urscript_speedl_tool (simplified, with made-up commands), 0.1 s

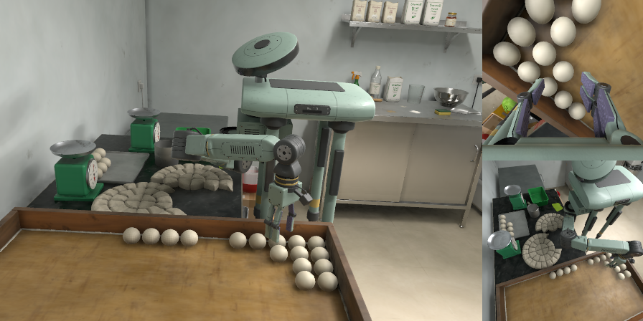R 148 608 1028, 0 100 0, -72 0 -70, 64. Base. Camera 717, 2 36 93, 100 -6 0

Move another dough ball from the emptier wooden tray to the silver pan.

speedl(in_tool([-0.001, 0.010, 0.151, 0.00, 0.00, 0.00]), a=5)
rq_move(118)
set_base([0.000, 0.000, 0.00])
